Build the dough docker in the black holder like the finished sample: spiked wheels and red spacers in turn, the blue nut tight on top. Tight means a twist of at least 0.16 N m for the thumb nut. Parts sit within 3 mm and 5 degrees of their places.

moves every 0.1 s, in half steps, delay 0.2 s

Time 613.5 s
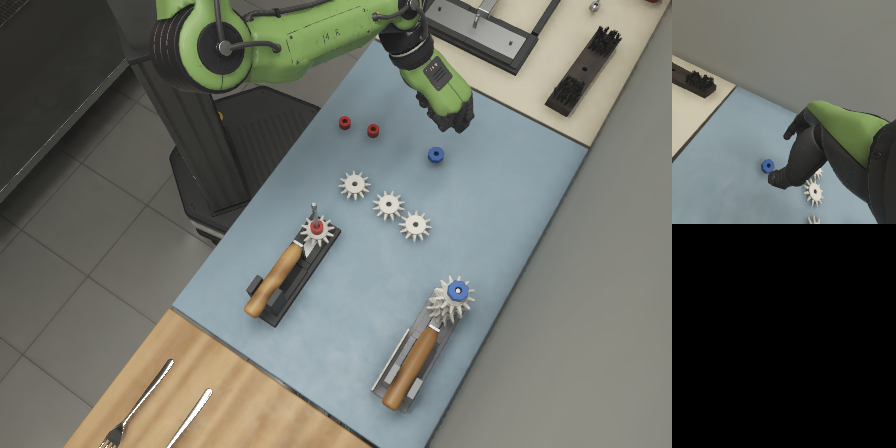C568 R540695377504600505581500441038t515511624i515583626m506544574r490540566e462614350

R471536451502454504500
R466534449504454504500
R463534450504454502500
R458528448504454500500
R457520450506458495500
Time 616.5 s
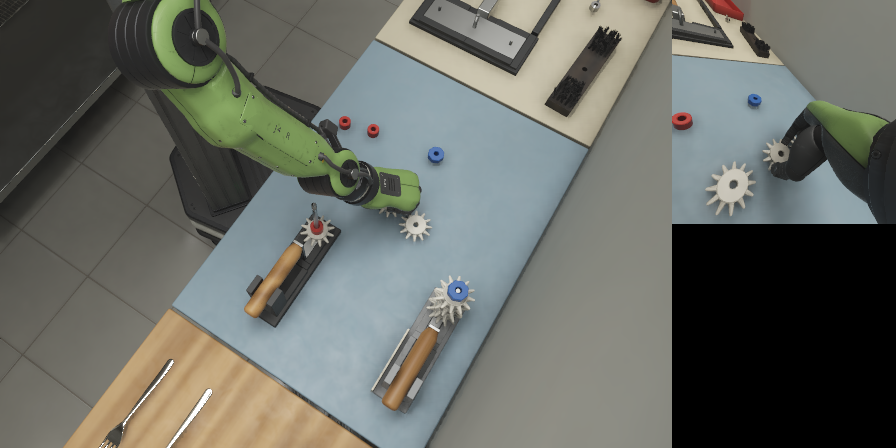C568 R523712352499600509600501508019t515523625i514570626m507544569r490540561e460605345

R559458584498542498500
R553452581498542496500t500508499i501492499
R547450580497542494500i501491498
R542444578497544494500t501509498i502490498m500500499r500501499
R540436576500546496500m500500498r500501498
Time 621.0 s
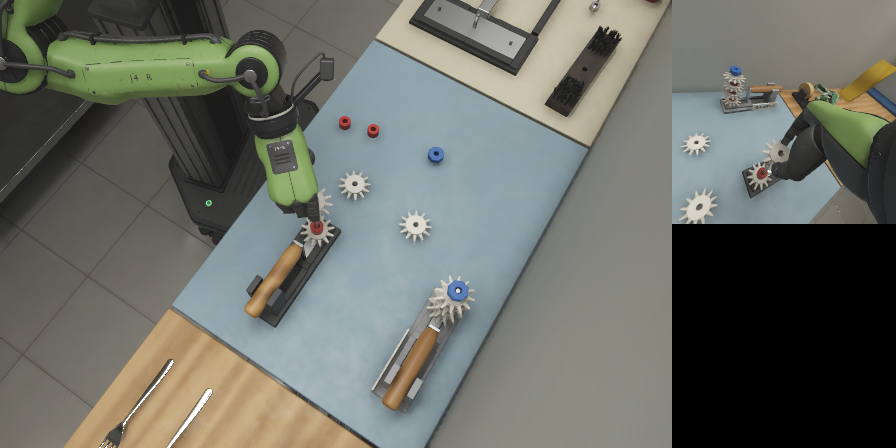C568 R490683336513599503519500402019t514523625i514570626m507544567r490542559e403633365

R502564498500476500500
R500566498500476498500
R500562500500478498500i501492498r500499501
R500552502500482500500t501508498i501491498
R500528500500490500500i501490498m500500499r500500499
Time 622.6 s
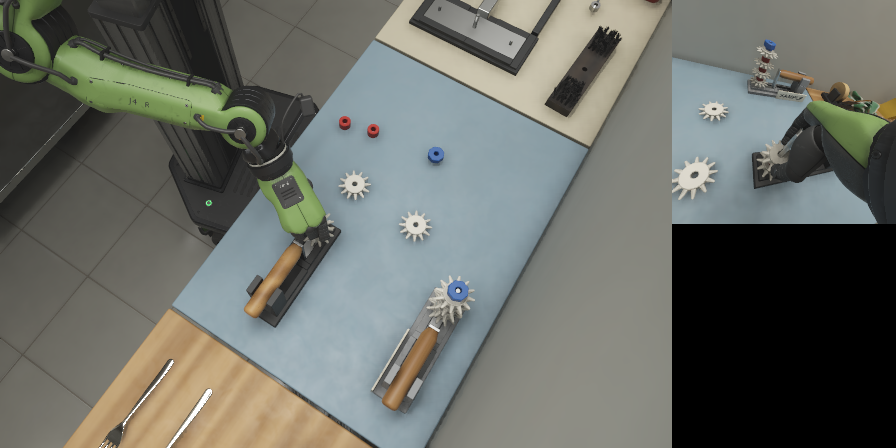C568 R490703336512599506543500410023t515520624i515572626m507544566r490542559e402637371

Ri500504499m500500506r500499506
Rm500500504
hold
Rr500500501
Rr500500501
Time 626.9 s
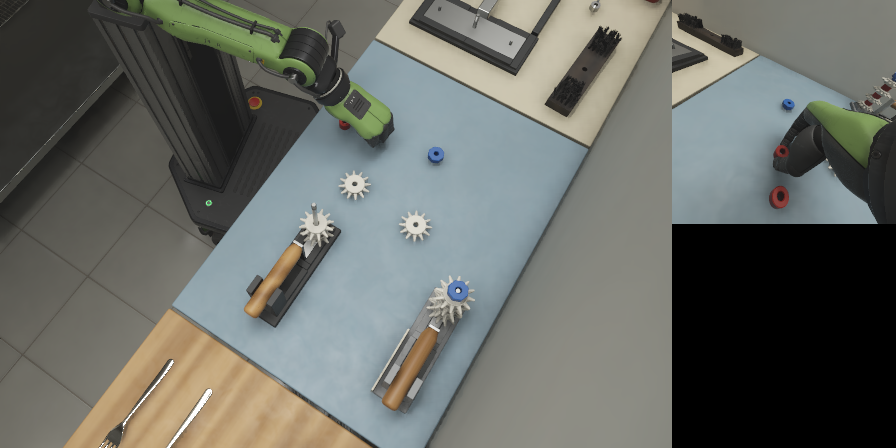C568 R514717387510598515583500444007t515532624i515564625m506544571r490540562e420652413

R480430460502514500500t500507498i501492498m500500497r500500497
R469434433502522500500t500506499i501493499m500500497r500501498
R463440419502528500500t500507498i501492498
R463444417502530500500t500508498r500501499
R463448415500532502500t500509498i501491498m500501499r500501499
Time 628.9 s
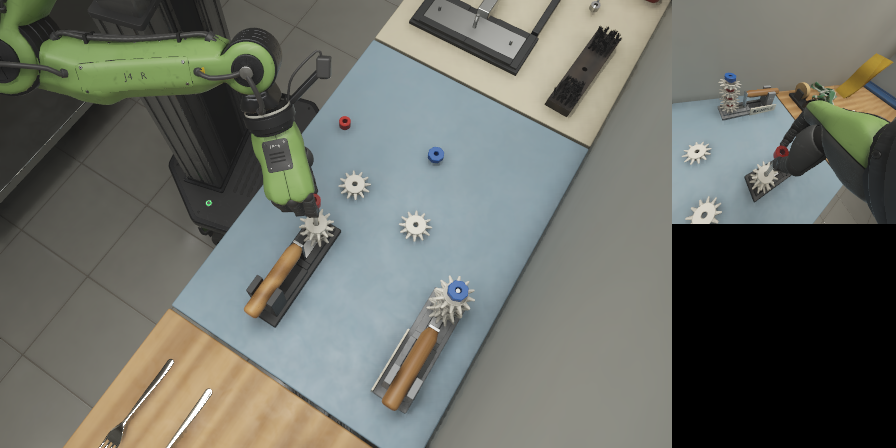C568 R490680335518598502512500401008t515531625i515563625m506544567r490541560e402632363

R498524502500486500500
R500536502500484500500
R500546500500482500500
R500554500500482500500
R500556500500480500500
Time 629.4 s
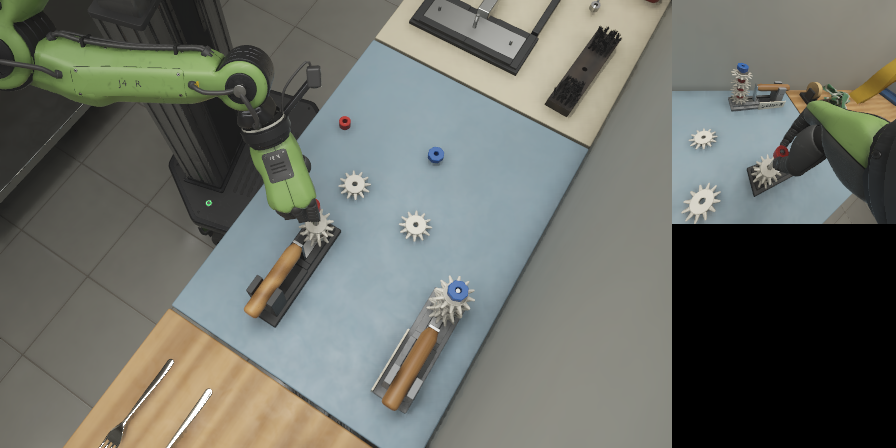C568 R489689336517598505526500403008t515531625i515563625m506544567r490541560e400632365

R500552500500482498500t501507498m500500501
R500542500500486498500t501508498i501494499
R500524502i501493499m500500499
hold
Ri501492498r500501499
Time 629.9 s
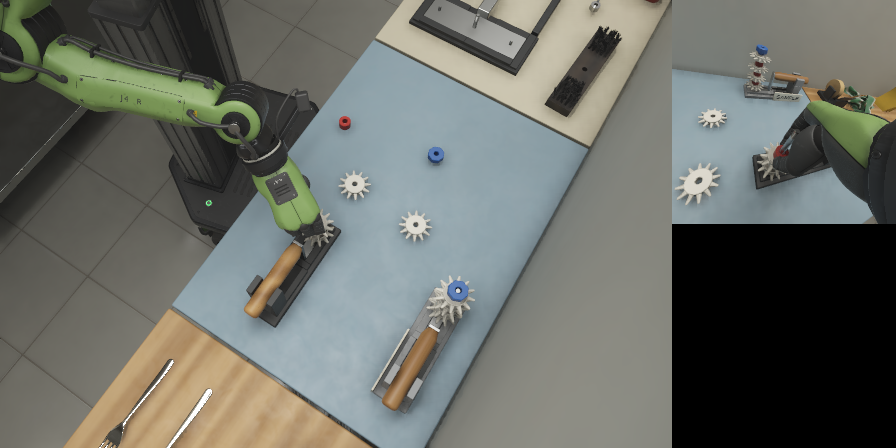C568 R490701336517598508539500408007t516532625i515564626m506544567r490541560e400635370

hold
Rt500505499i500494499
Rt500502500i500498500r500499500
R500498500t500499500i500501500r500499501
Rt500498500i500502500
Rt500497500i500504500
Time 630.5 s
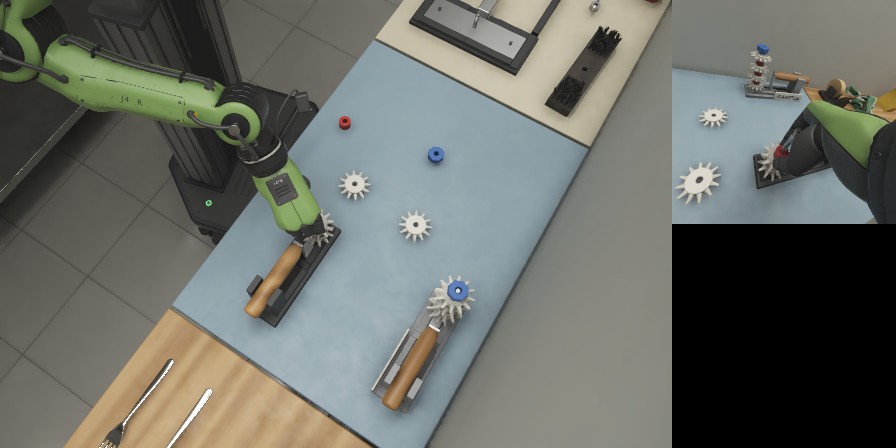C568 R490701336517598507539500408008t515531625i515564626m507544566r490542559e400635370

Rt500496500i500505500
Rt500492499i500507499m500499503r500499503
Rm500499505r500499504
Ri500503500m500500505r500499505
Rm500500505
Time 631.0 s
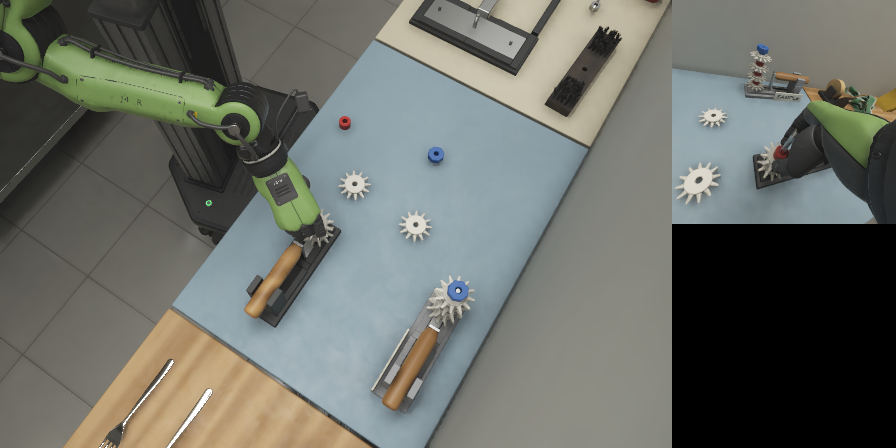C568 R489701336517598507539500408018t515524625i515571626m507543568r490540561e400635370

Ri500499500r500500502
hold
hold
hold
R498468500498504500500
R498432502496510500500
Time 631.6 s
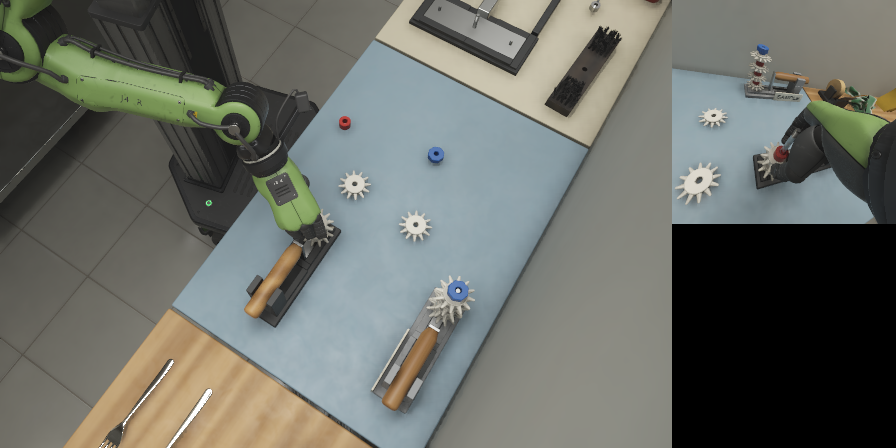C568 R489701336517598507539500408021t515521624i515572625m507543574r490540566e400635370

R502410504496512498500
R515410504494512499500t500495501i500505500
R549456507496504500500t500489501i500511500
R583508507500492504500t500490500
R598542510502482504500
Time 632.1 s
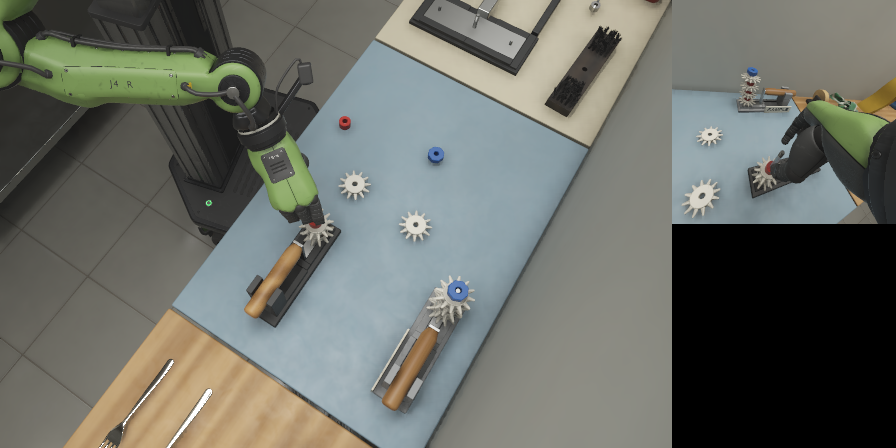C568 R494682337518598502532496405028t515517625i515577626m507543574r490540566e402632364

R596554510502478504500
R589558509502478502500
R587558509502478500500
R585560509500478500500
R579562508500480500500
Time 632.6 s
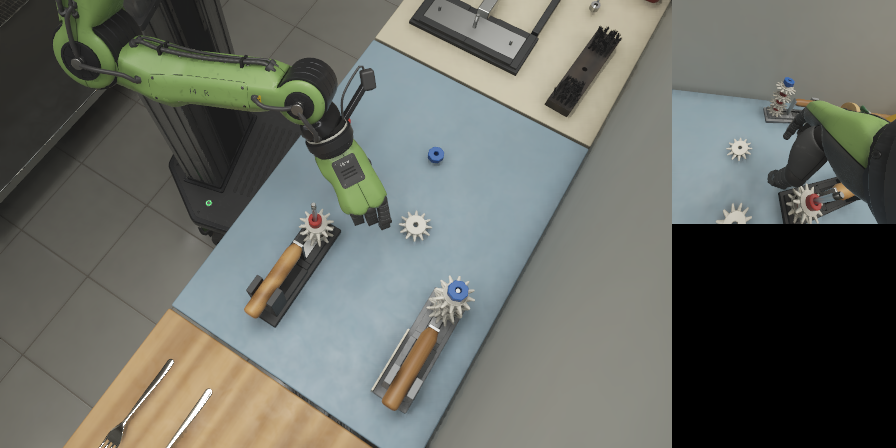C568 R519696339514599508549500413037t515511624i515583625m507543574r490540566e428647378

R557562504500486500500
R530556501500490500500
R510534499
hold
hold
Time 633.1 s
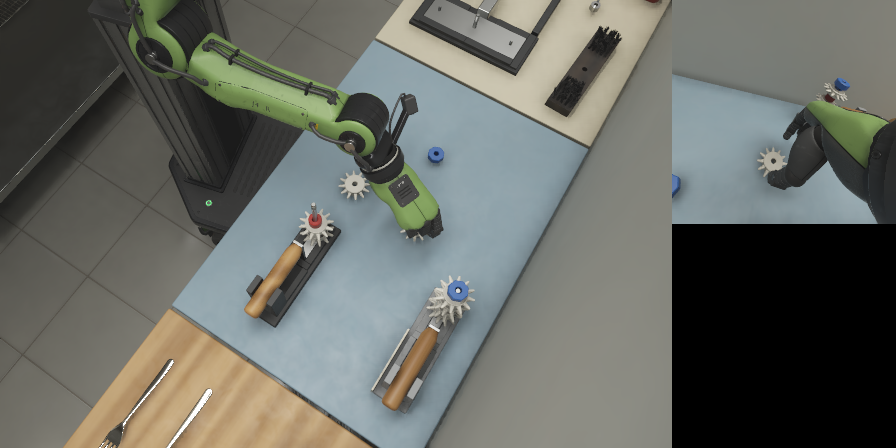C568 R533710341512599509559501419037t515511624i515583625m507543574r490540566e443649382

R498500500
R498504500
R498516500
R496528500500498500500
R496530500
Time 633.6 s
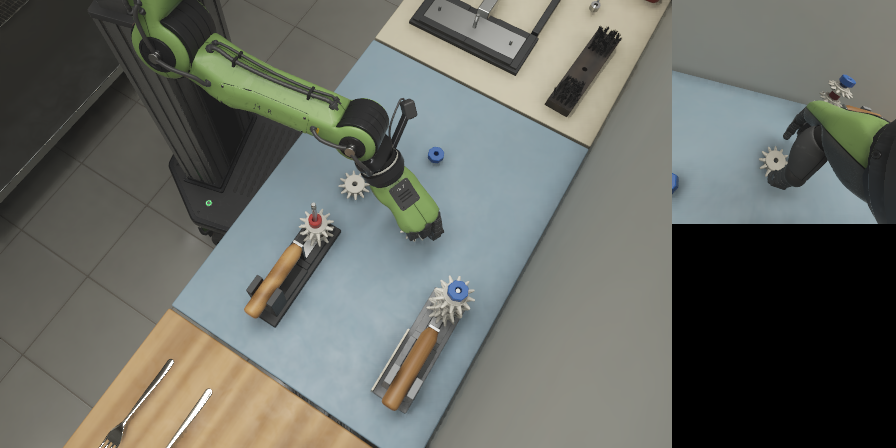C568 R532712340512599510559500419037t515511624i515583625m507543574r490540566e443649382

R496524500500498500500t500505500i500496500
R500514500t500513500i500488500
R500506500i500488500
R500502500t500511500i500488500
Rt500509500i500488500
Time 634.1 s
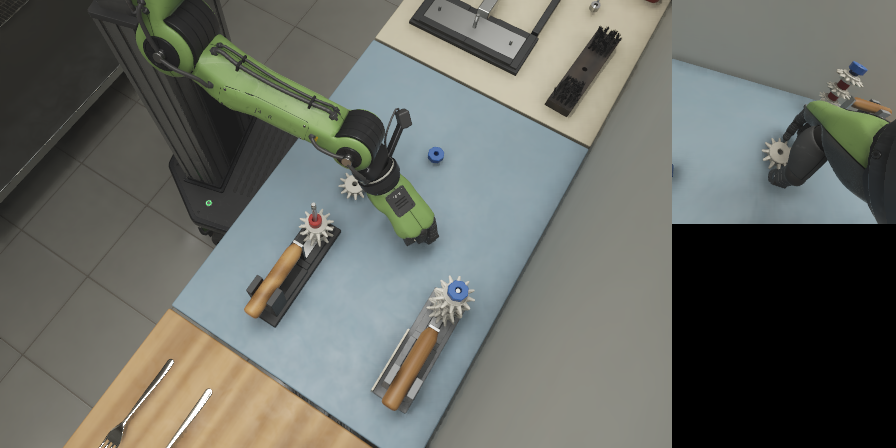C568 R532717341512599510560500420026t515518624i515575626m507543574r490540566e445649383

Rt500509500i500488500
Ri500491499
Rt500503499
R498502498t501508498i502489497m500500498r500501498
R498498498i502489497m500500497r500500497
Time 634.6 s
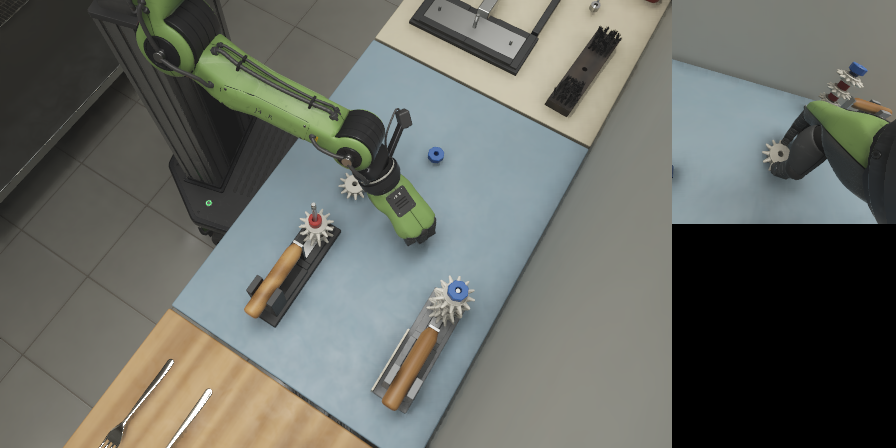C568 R532717341513599510560500420018t515523625i514569627m507543574r490540566e445649383

R500494500t501512497i502488497m500500497
R500484500500502500500t500511498m500500497r500500497
R492458501500504500500i501490498m500500497r500500497
R482432498500508500500
R455424495500516500500m500500497r500501497
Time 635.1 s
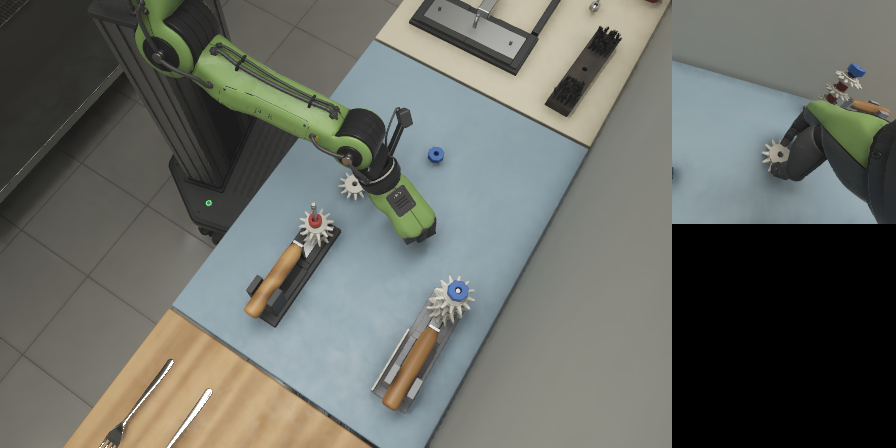C568 R531714340512599510559500420017t515523625i515567626m507543570r490540562e442649382

R433424491502520500500
R421426492502524500500t501510498m500500497
R419424492502528500500m500501498r500501499
R421424494500530500500
R421426494500534502500
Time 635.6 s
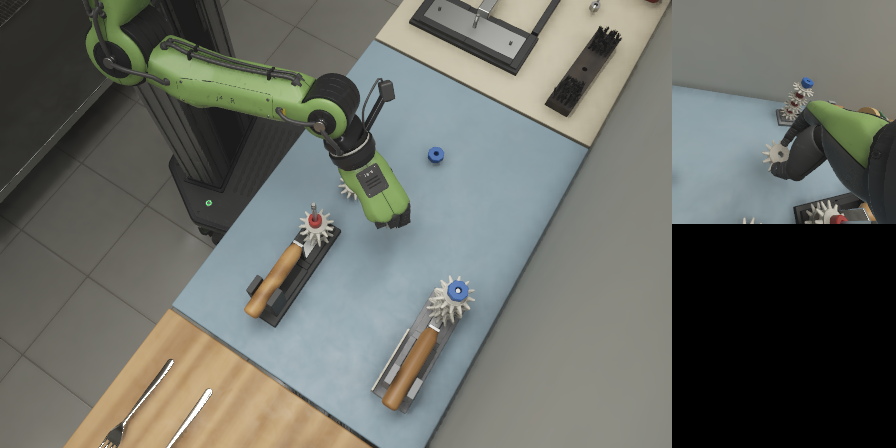C568 R516694338515599508544500410017t515523625i515567626m507543566r490541558e422645375

R421434492500536502500
R423450490498536502500
R433482491500528502500
R447510494500518500500
R469514495
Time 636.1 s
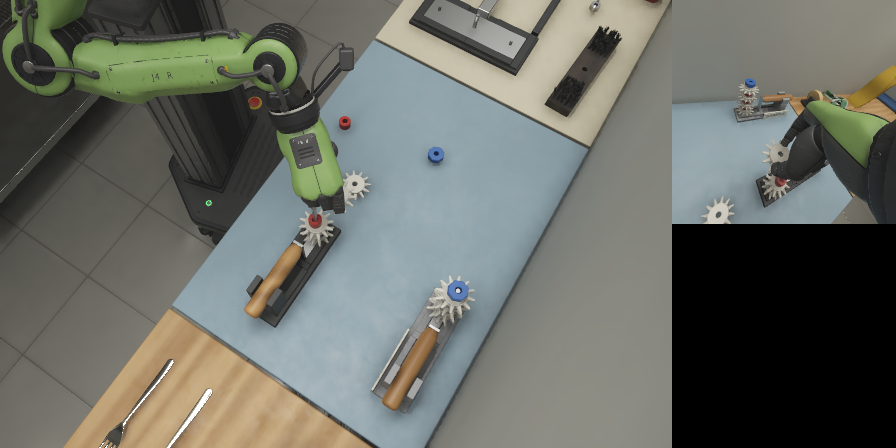C568 R493677336516599502513500401018t515523625i515567626m507544565r490542558e406634364

R490506499500502502500
hold
hold
R504506498500496500500
R506514497500492500500
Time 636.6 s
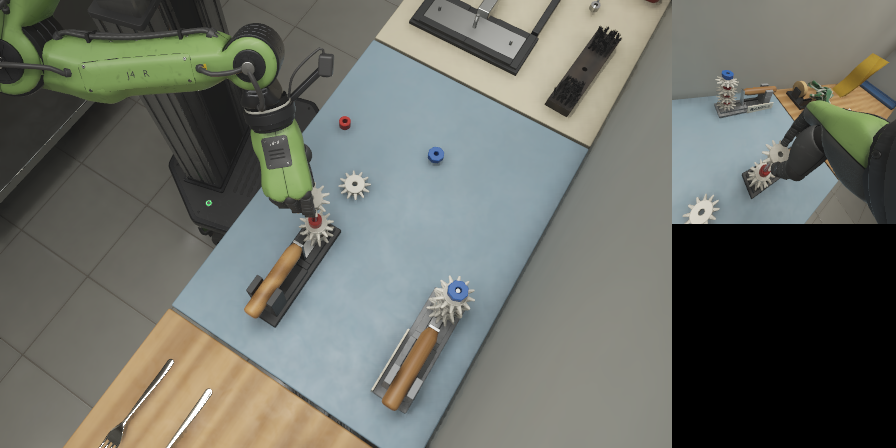C568 R489679336515599502509500400018t515523625i515567626m507544565r490542558e403632363

R504520500500488500500
R502524500500486500500
R502538498500482500500
R502552498500478500500
R500556498500478500500
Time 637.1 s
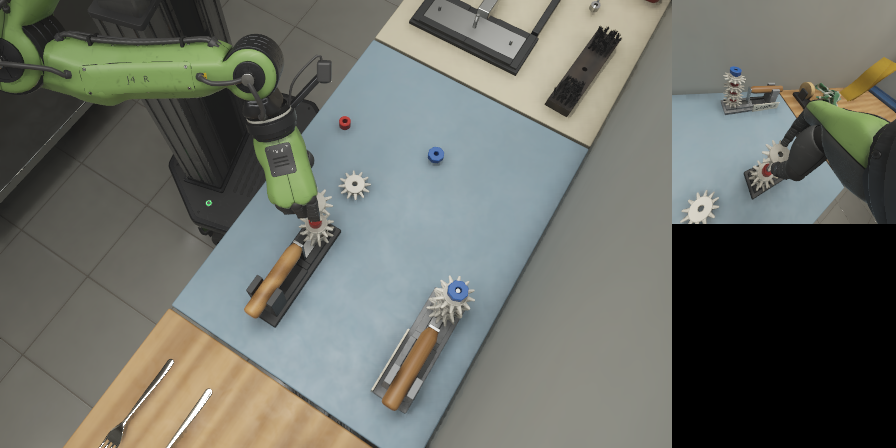C568 R490685335515599503521500402018t515523625i515567626m507544565r490542558e402633365

R502552500500480498500
R502532500500488498500
hold
hold
Rt500508498i501492498
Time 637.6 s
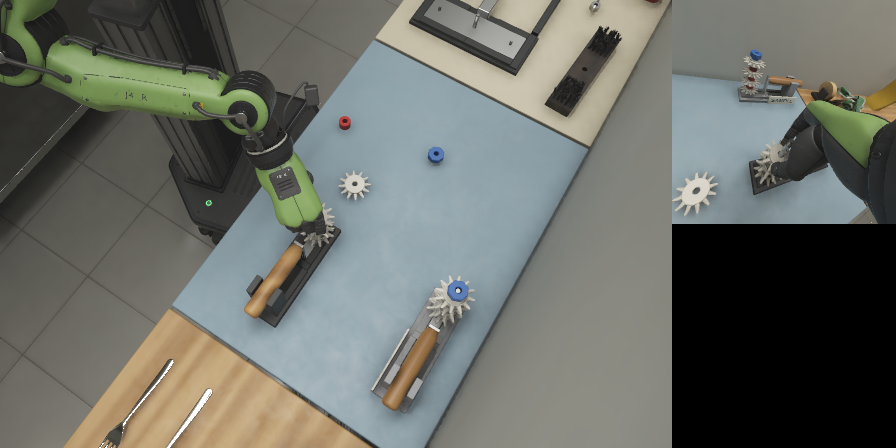C568 R490696335515599506535500406018t515523625i515567626m507544565r490542558e401635368

Rt500506499i501494499
R500498500t500502500i500498500
R500496500t500499500i500501500
Rt500498500i500502500
Rt500497500i500503500
Rt500496500i500504500
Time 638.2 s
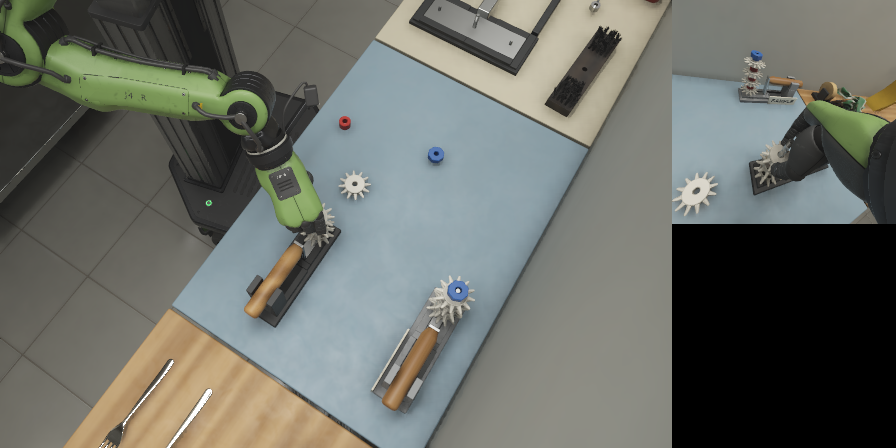C568 R490695335515599505534500406020t515521625i515568626m507544565r490542558e401634368

Rt500491500i500512499m500499503r500499504
Rt500494500i500509499m500500506r500499505
Rt500498499m499500506r500498506
Ri500501500m499500505r500499504
Rm500500504r500499503
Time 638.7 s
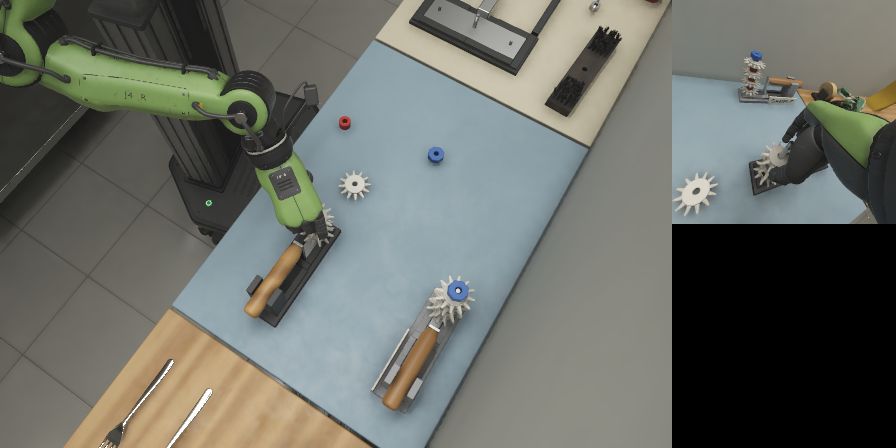C568 R490695335515599505534500406033t515514625i515579626m507544570r490541563e401634368

Rr500500502
hold
hold
R500462500498506500500
R499428506496508498500t500503501i500496500
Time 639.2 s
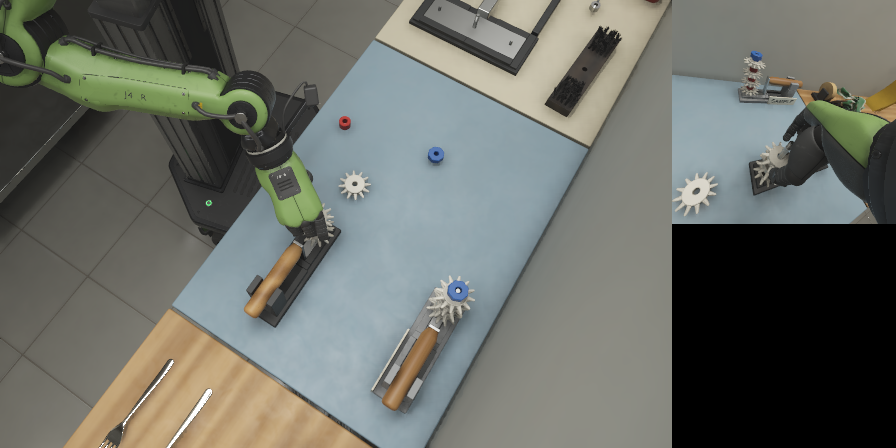C568 R490695335515599505534500406031t515515624i515579626m507544574r490540566e401634368

R503432532496498498500t500504500i501495499m500500499
R510458561500482500500t500503500i500496499m499500500
R517498587504468500500t500503500i500496500
R521534602506458499500t500506499i500493499m500500497r500500497
R523550608506456499500t500500501i500501500m500500501r500500501
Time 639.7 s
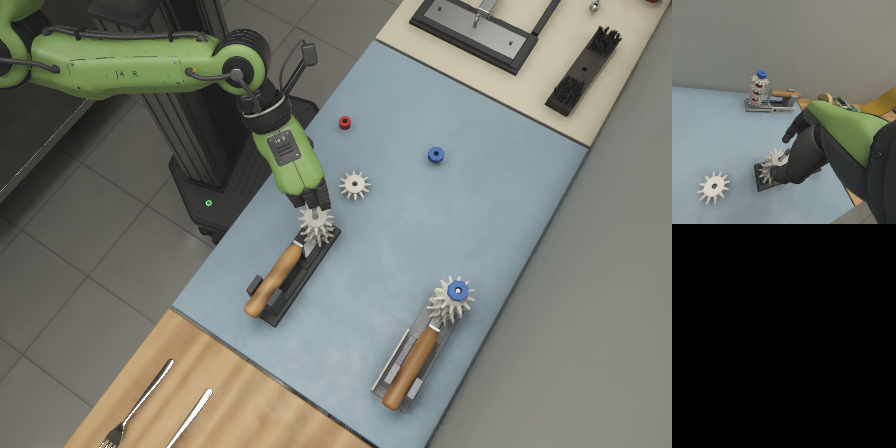C568 R492683346515599506543499410025t515519624i515574625m506544574r490540566e398634369

R521552606504460498500t500498500m500500501r500500501
R521552604504464498500
R517552605502468498500
R517552607502470498500
R517554603502474498500
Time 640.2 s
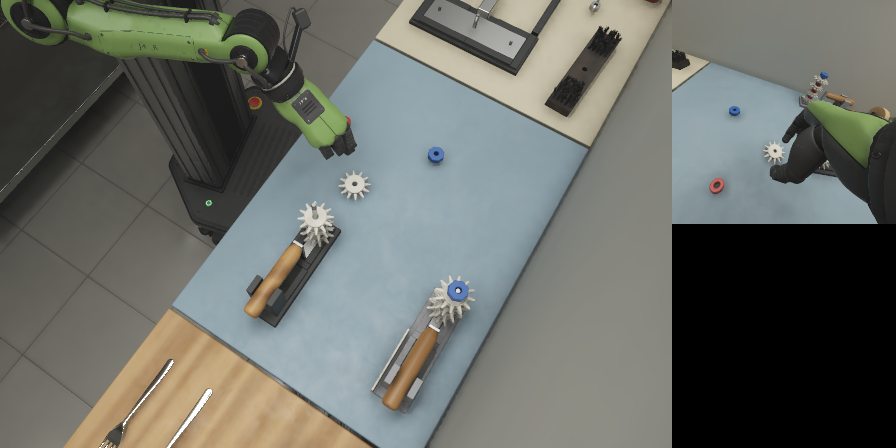C568 R498697375513598514572501431026t515518624i515575625m506544574r490540566e401645399

R514558575502482498500
R509558543502490500500
R504538520
hold
R500500502500500498500
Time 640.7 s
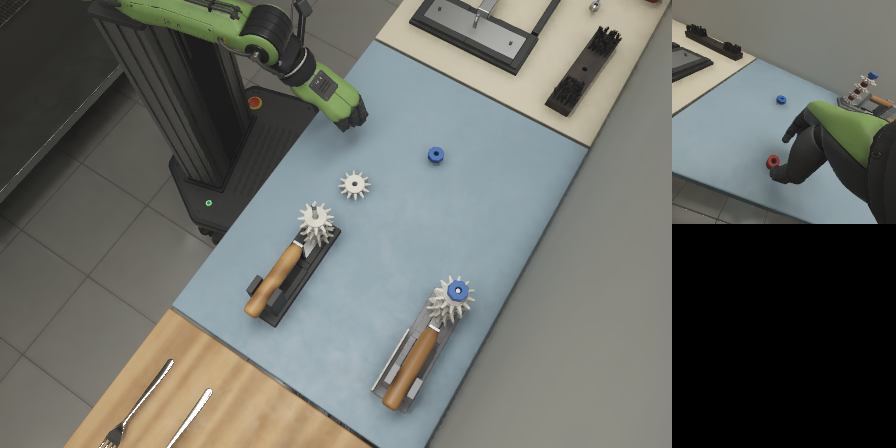C568 R501711391511598516582501442026t515518624i515575625m506544574r490540566e406648416

hold
R500500502
R502502500
R502514500
R500528500
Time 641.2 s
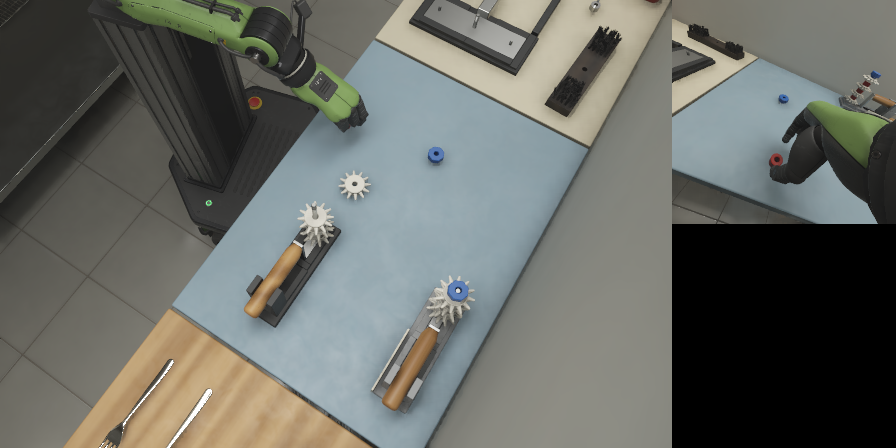C568 R502711392512598516582500442026t515518624i515575625m506544574r490540566e406648416

R498532502
R498526502t500505500i500497500
R498516500t500512500i500489500
Rt500512500
R500502500t500511500i500489500
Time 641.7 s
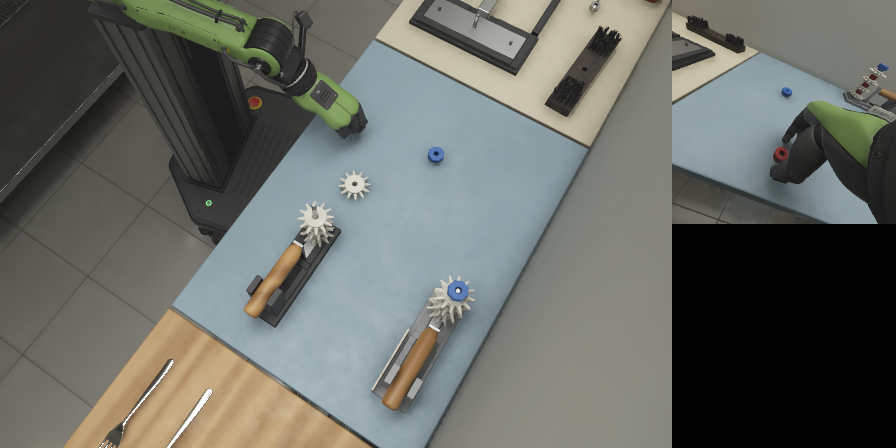C568 R501718392512598516582500442020t515523624i515572625m506544574r490540566e408649416

Rt500510500i501489500
Rt500502499i500497499m500500499r500500499
Rt501504498i501495498m500500497r500500497
hold
R500496500t501510498i501492498m500500497r500500497
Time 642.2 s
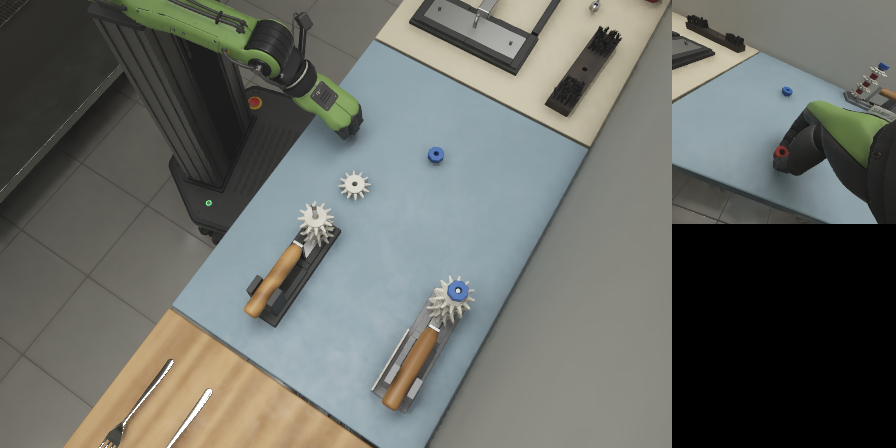C568 R501718392512598516582500442008t515530624i515563625m506544573r490540565e408649416

R500488498m500500497r500500497
R497462492500502500500m500500497
R496438482500506500500t501508498i501491498m500500497r500500497
R491430457502512500500
R485434431502520502500m500500497r500501498
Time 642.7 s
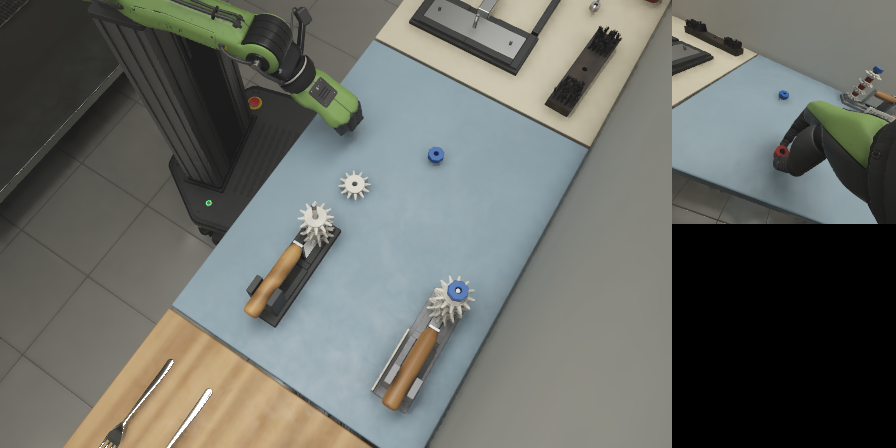C568 R501710390512598516581500441007t515532624i515563625m506544568r490540561e405648415

R483442417502524502500
R485446411502528502500
R482448409502532502500i501492498m500500498r500501498
R482448409500536502500
R480448410500540502500
